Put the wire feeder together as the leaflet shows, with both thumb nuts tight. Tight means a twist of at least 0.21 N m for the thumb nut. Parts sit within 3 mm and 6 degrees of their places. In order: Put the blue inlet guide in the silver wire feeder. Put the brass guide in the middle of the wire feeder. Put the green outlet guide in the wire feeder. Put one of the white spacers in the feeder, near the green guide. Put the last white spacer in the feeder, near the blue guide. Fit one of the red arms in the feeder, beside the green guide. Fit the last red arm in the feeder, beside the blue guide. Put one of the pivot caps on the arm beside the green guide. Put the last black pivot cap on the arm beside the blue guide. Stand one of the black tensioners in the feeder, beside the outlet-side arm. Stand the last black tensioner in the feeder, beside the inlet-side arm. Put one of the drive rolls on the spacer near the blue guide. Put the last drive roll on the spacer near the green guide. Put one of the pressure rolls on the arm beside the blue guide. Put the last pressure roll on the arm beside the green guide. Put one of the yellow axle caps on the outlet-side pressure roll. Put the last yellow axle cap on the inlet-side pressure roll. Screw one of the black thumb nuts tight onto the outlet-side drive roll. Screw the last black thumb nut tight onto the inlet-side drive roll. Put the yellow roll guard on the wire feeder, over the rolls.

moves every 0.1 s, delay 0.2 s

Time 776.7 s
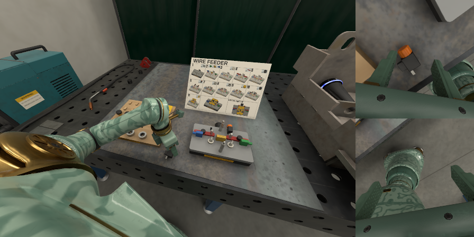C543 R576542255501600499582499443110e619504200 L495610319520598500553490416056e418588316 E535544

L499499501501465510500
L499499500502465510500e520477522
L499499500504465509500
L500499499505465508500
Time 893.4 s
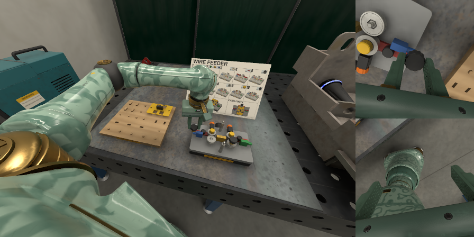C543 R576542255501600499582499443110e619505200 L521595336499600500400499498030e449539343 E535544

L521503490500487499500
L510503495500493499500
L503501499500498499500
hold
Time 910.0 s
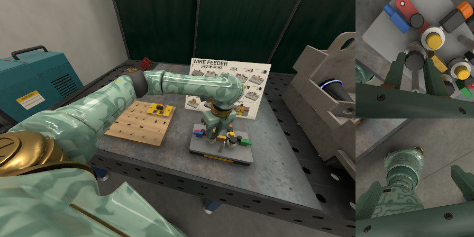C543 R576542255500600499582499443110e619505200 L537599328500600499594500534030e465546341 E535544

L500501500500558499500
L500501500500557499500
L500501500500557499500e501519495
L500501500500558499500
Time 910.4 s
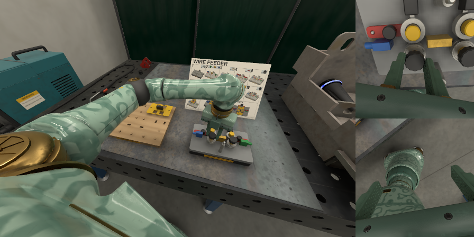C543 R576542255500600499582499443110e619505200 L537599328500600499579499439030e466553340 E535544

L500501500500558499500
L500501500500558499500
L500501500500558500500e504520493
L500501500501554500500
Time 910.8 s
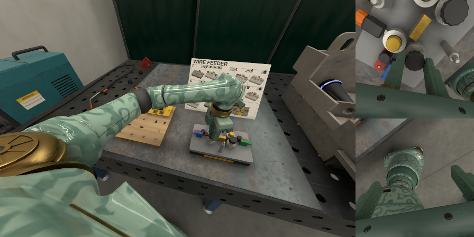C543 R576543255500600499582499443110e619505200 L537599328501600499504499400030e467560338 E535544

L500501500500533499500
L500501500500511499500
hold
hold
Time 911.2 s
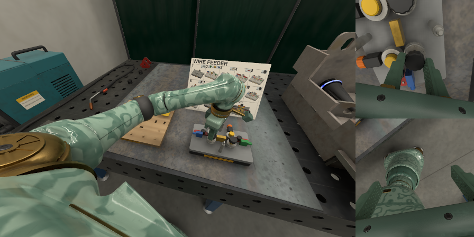C543 R576542255500600499582499443110e619505200 L537599328501600499436500423030e468566335 E535544

L500501500501500500510
hold
hold
hold
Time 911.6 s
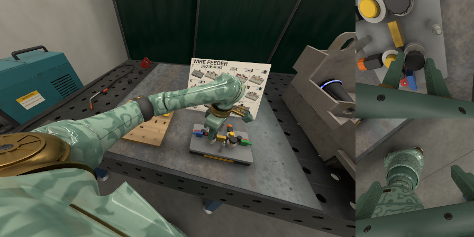C543 R576542255500600499582499443110e619505200 L537599328501600499435500424040e468567335 E535544

L499499499500486500500
L499499499500463500500
L500499500500447500500e496486506
L500499500499442500500
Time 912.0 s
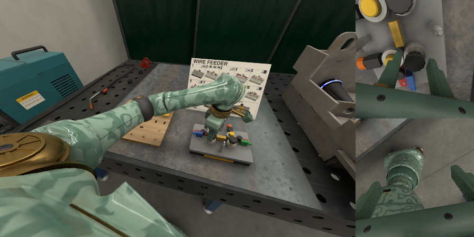C543 R576542255500600499582499443110e619505200 L537599328501600500442500419040e468566335 E535544

L500499500499442500500
L499499500500443500500
L499499499500443500500
L500499499500442499500e497487503
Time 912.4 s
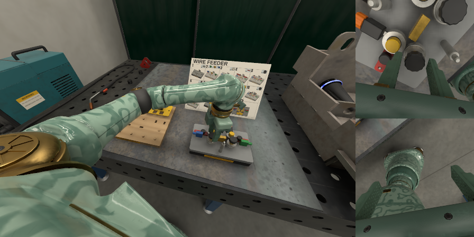C543 R576542255500600499582499443110e619505200 L537599328500600499522499402040e466559338 E535544

L500499500500442500500
L499500500499442500500
L499500500499442500500
L500499499500443500500
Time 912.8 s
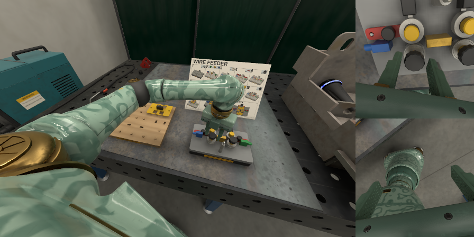C543 R576542255500600499582499443110e619505200 L537599328501600500584499446040e465552340 E535544

L500499499500443500500
L500499499500442500500
L499499500499442500500e500488501
L500499500499443500500
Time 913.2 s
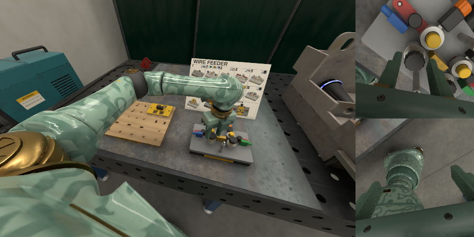C543 R576543255500600499582499443110e619505200 L537599328501600500591499541040e465545341 E535544

L500500500499442500500
L500499499500442500500
L499499499500443500500
L499499499499443500500
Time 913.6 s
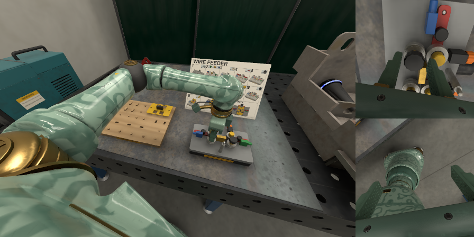C543 R576542255500600499582499443110e619505200 L537599328501600499526500597040e465538341 E535544

L500499500499442500500
L500499500499442500500
L500499499500442500500
L500499499500442500500
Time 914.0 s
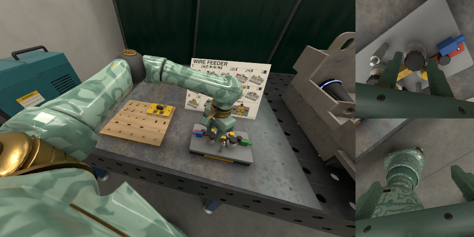C543 R576542255500600499582499443110e619505200 L537599328501600499451501587040e466531341 E535544

L500499499499443500500
L499499500499443500500
L499499500500455500494
L500500499500479500500
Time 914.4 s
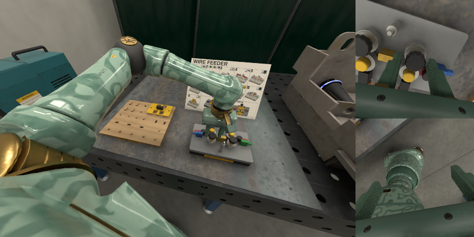C543 R576542255500600499582499443110e619505200 L537599328501600500401501517040e467524340 E535544

L500500499500495500494
L500499500500500500500
L500499500500501500494
hold
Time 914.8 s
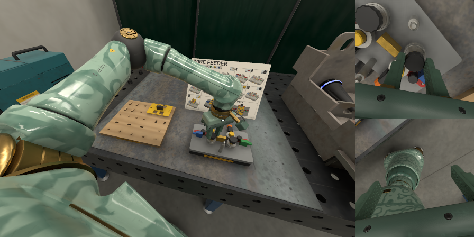C543 R576542255500600499582499443110e619505200 L537599328501600499406501466030e468520339 E535544

L500499500500513500500
L500499500500537500500
L500499500500553500500
L500499500500558499500
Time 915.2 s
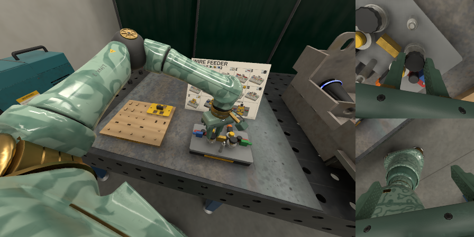C543 R576542255500600499582499443110e619505200 L537599328501600499404501474030e468521339 E535544

L500499500500558499500
L500500500501558499500
L500500500501558499500
L501500500500558500500
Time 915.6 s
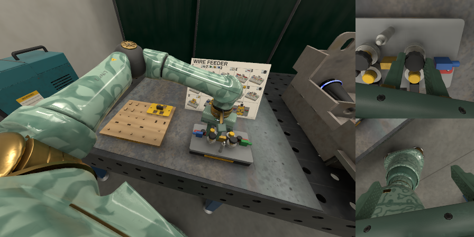C543 R576542255500600499582499443110e619505200 L537599328500600499416501554030e466528340 E535544

L501500500500558500500
L501500500500558499500
L501500500500558499500
L501500500500558499500
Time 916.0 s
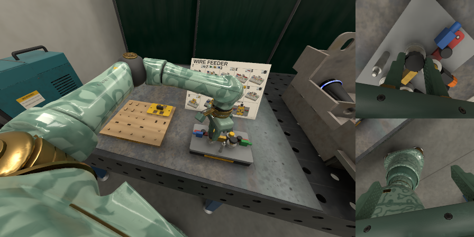C543 R576542255500600499582499443110e619505200 L537599328500600499489501599030e466535341 E535544

L501500499500558499500
L501500499501558499500
L500500499501558499500
L500500499501558499500e500519498
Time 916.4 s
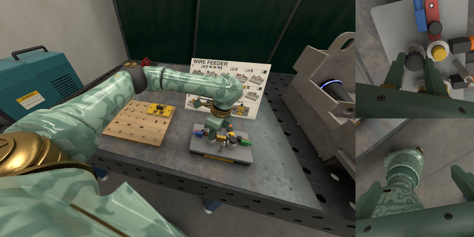C543 R576542255500600499582499443110e619505200 L537599328500600499570500571030e465542341 E535544

L500500499500558499500
L500500499500558499500
L500500499500558499500
L500500499500557499500
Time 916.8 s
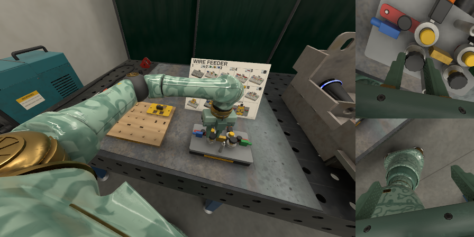C543 R576542255500600499582499443110e619505200 L537599328500600499600500501030e465549340 E535544

L500500499500557499500e501519496
L499500499500558499500
L499500499500558500500
L499500500500558500500
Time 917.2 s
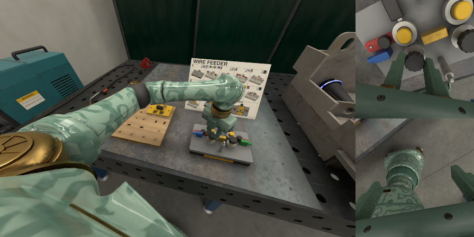C543 R576542255500600499582499443110e619505200 L537599328501600499556499417030e466556339 E535544

L499500500500558500500e503519493
L499500500500558500500
L499500500500544499500
L499500500500521499500
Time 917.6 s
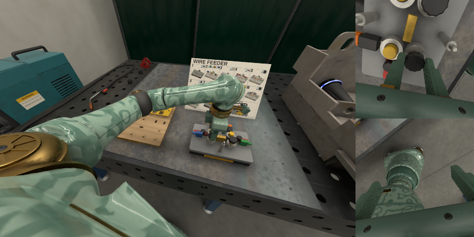C543 R576542255500600499582499443110e619505200 L537599328500600499471499404030e467563337 E535544

hold
L499500501501500500500
hold
L499500501501499500510
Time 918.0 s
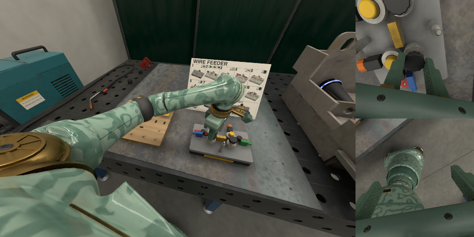C543 R576542255500600499582499443110e619505200 L537599328501600499435500424030e468567335 E535544

hold
hold
hold
L500499499500488500500
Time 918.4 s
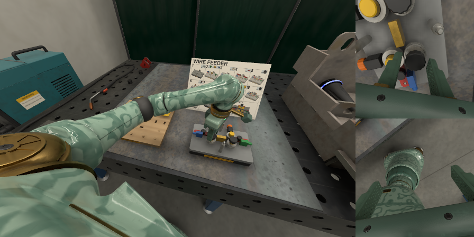C543 R576542255500600499582499443110e619505200 L537599328501600499435500424040e468567335 E535544

L500499499500466500500
L500499499500451500500e497487505
L500500500500447500500
L500500500499447500500
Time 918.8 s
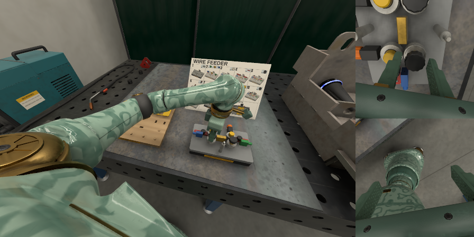C543 R576542255500600499582499443110e619505200 L537599328501600499455500411040e467564336 E535544

L499499500499447500500
L499499500500447500500
L500499499500447500500e497487504
L500499499500447500500
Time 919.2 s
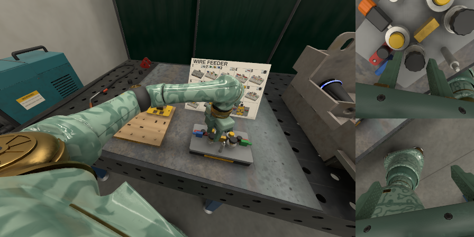C543 R576543255500600499582499443110e619505200 L537599328501600499544499410040e466558339 E535544

L500499499500447500500
L499499500500448500500
L499499500499447500500
L500499500499447500500
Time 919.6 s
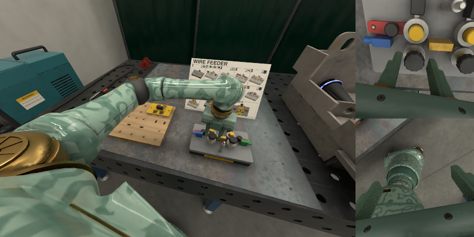C543 R576542255500600499582499443110e619505200 L537599328501600500592499461040e465551340 E535544

L500499499500447500500e500489501
L500499499500447500500
L500499499500447500500
L499499500500447500500
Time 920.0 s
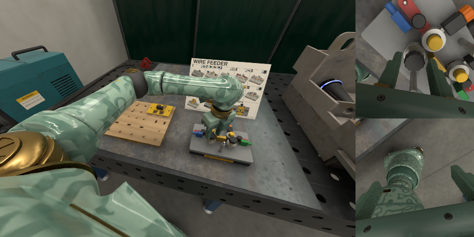C543 R576542255500600499582499443110e619505200 L537599328501600499587499549040e465545341 E535544

L499500500499447500500
L500500500499459500494
L500499499500481500500
hold
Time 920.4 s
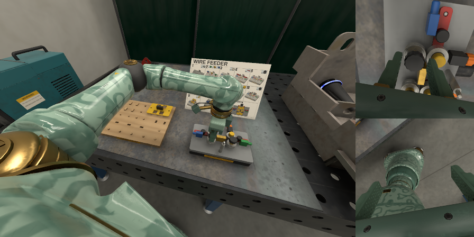C543 R576543255500600499582499443110e619505200 L537600328501600499527500596040e465539341 E535544

L500499500500500500494
hold
L500500500500501500494
hold
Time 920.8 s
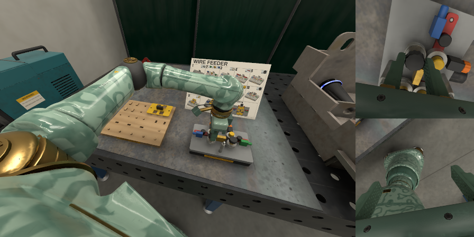C543 R576542255500600499582499443110e619505200 L537599328501600499517500598030e465538341 E535544

hold
L499500500500512500500
L499500500500534500500
L500500500500548500500
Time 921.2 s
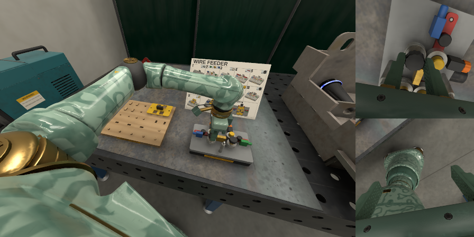C543 R576542255500600499582499443110e619505200 L537599328501600499520500598030e465538341 E535544

L500500500500553500500
L500500500500553500500
L500500500500553499500
L500500500501553499500
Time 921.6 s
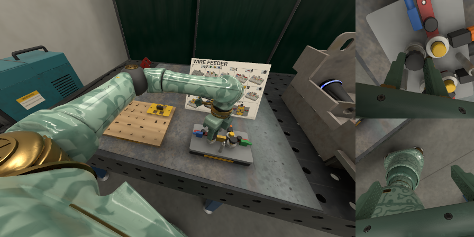C543 R576542255500600499582499443110e619505200 L537599328501600499580500560030e465542341 E535544

L500500500501553499500
L500500500501553499500e501519497
L500500500500553499500
L500500500500553499500
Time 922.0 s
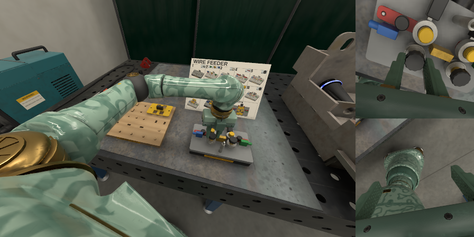C543 R576542255500600499582499443110e619505200 L537599328500600499599499483030e465548341 E535544

L500500500500553499500
L500500500500553499500
L500500500500554499500
L500500500501554500500
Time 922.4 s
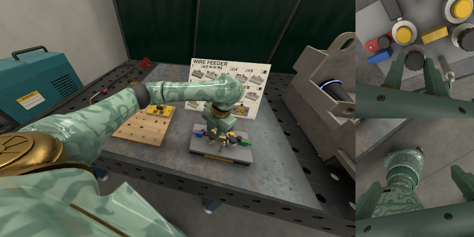C543 R576542255500600499582499443110e619505200 L537599328501600499556499417030e465555339 E535544

L499500500501554500500e504517494
L499500500500554500500
L499500500500554500500
L500500500501542500500
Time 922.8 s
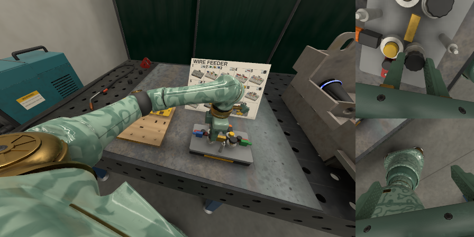C543 R576542255500600499582499443110e619505200 L537599328501600499478500402030e466562337 E535544

L500500500501521500500
hold
hold
L500500500500507500500
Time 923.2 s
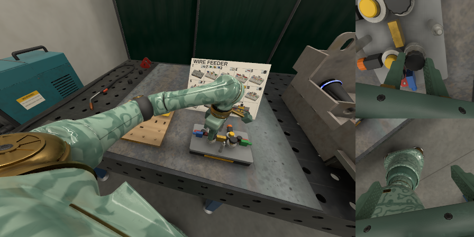C543 R576542255500600499582499443110e619505200 L537599328501600500435500424030e467566335 E535544

L500500500500514500500
L500500500500517500500
L500500500500517500500e503508496
L500500500500511500500
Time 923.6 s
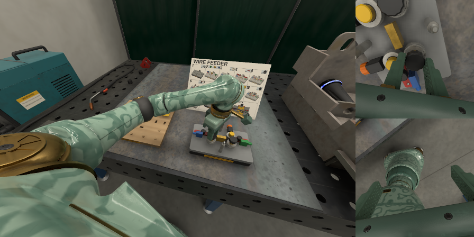C543 R576542255500600499582499443110e619505200 L537599328501600499426500433030e468567335 E535544

hold
hold
L500500500501501500510
L500500500501501500507
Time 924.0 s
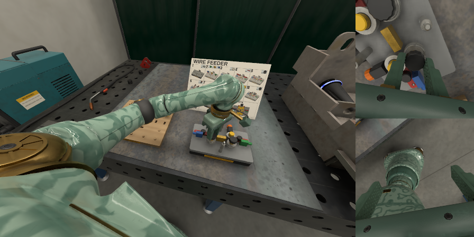C543 R576542255500600499582499443110e619505200 L537599328501600499418500442030e468569334 E535544

hold
hold
hold
hold
L500498500
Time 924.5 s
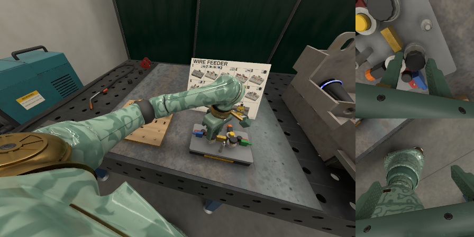C543 R576542255500600499582499443110e619505200 L537599328501600500418500443037e468569334 E535544

L500493500
L499488500500499500500
L496485503500494500500
L491486507499486500491
L486492513499476500500
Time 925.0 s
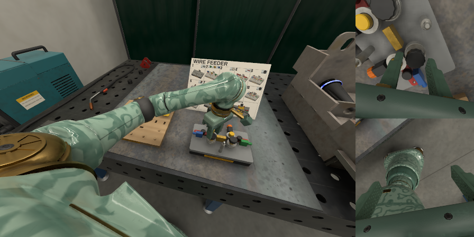C543 R576542255500600499582499443110e619505200 L537597328501600500418501443037e469566335 E535544

L482499518500469500500
L479503520500465500500
L478504521500463500500
L478504521500463500500e476496503
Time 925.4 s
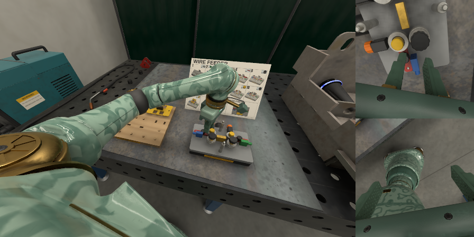C543 R576542255500600499582499443110e619505200 L531593334501600499442500419028e462561339 E535544

L479504520500464500500e478497502
L479504520500464500500e478495502
L478503521500463500500e479494501
L478503521500463500500
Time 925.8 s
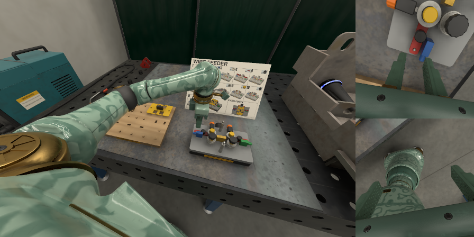C543 R576542255500600499582499443110e619505200 L522595343501600500494500400028e451559340 E535544

L479504520500464500500
L479504520500464500500
L479504520500463500500
L478504521500463500500
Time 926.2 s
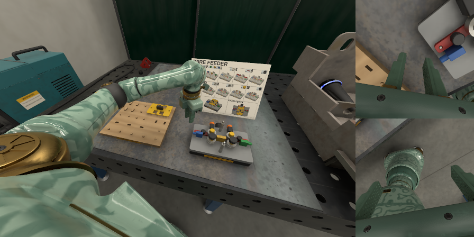C543 R576543255500600499582499443110e619505200 L513597353501600500549499413028e442556341 E535544

L478503521500464501500
L479503520500464501500
L479503520501464500500
L479504520501463500500
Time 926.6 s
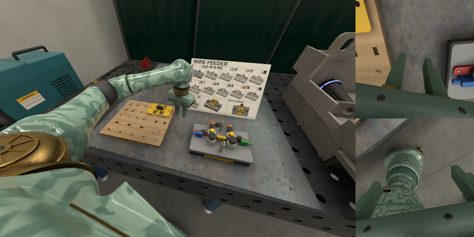C543 R576543255500600499582499443110e619505200 L503599362501600499588499453028e435554340 E535544

L479504520500463500500
L478504521500464500500
L479504521501464500500
L479503520501463500500
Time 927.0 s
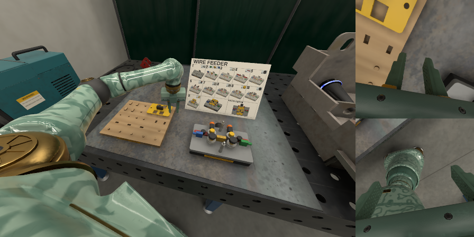C543 R576543255500600499582499443110e619505200 L494601371500600500600500508028e429552339 E535544

L479503520500463500500
L478504521500464500500
L479504521501464500500
L480504519501465500500
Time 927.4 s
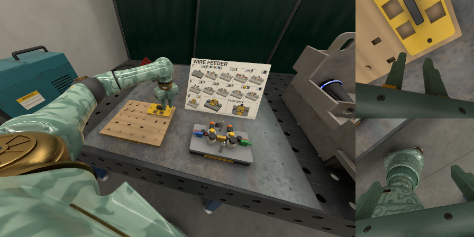C543 R576543255500600499582499443110e619505200 L485603381500600500580500561028e426550338 E535544

L482504517500468500500
L486504513500476500500
L490503509501484500500
L495501504501492500500
